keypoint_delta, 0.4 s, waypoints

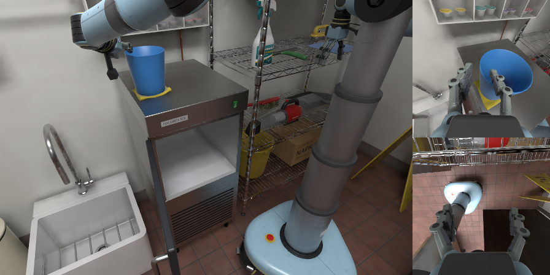R 524 311 988, 0 100 0, 88 0 48, 104. L -289 197 799, -1 42 91, 100 -8 5, 38. Camera 788, -1 58 82, 100 2 0

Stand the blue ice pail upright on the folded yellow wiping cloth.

R500500500 L500459449502498501502498502
